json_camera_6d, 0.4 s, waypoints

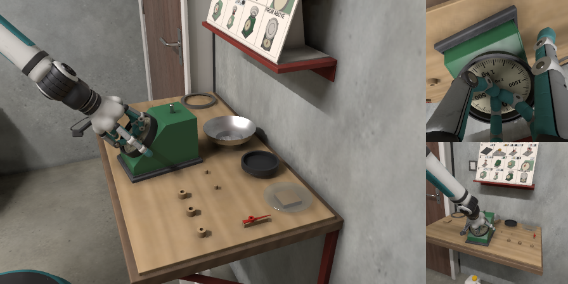R -204 -19 1030, 58 47 66, 51 -85 14, 0, tips 0 -7 133, 95 -31 143, 6 6 134, -6 6 133, -89 -29 145. Base. Camera 604, -1 -87 -50
{"arm": {"position": [-0.204, -0.019, 1.030], "rotation": [-0.628, -0.256, 0.735, 0.513, -0.846, 0.144], "gripper": 0.000, "thumb": [0.000, -0.007, 0.133], "index": [0.095, -0.031, 0.143], "middle": [0.006, 0.006, 0.134], "ring": [-0.006, 0.006, 0.133], "little": [-0.089, -0.029, 0.145]}, "base": [0.000, 0.000, 0.000]}

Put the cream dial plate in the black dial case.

{"arm": {"position": [-0.202, -0.017, 1.032], "rotation": [-0.628, -0.256, 0.735, 0.513, -0.846, 0.143], "gripper": 0.000, "thumb": [0.000, -0.007, 0.133], "index": [0.096, -0.031, 0.143], "middle": [0.005, 0.006, 0.133], "ring": [-0.006, 0.006, 0.132], "little": [-0.089, -0.029, 0.145]}, "base": [0.000, 0.000, 0.000]}
